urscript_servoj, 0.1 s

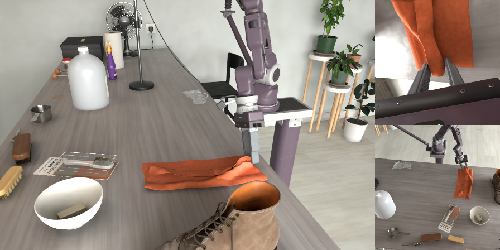R joints -33 27 31 142 5 -6 52, 277 284 31, -1 41 -91, 2 -91 -41, 32. Camera 631 966 510, -19 -88 -44, -98 22 0
servoj([-0.5734, 0.4699, 0.5375, 2.4848, 0.0894, -0.1112, 0.9081])
rq_move(180)

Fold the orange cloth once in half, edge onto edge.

sync()
